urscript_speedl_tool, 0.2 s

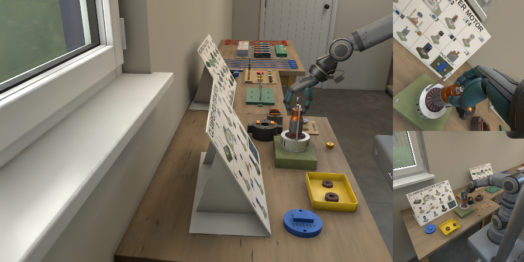R 312 410 1083, 1 100 0, -99 1 15, 24, tips 13 21 104, 18 58 105, 3 57 105. Base. Camera 575, 0 40 91, 100 1 0

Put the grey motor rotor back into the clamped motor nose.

speedl(in_tool([-0.002, -0.002, 0.036, 0.00, 0.00, 0.00]), a=5)
rq_move(226)
set_thumb([0.000, 0.000, 0.000])
set_index([0.000, 0.000, 0.000])
set_middle([0.000, 0.000, 0.000])
set_base([0.000, 0.000, 0.00])
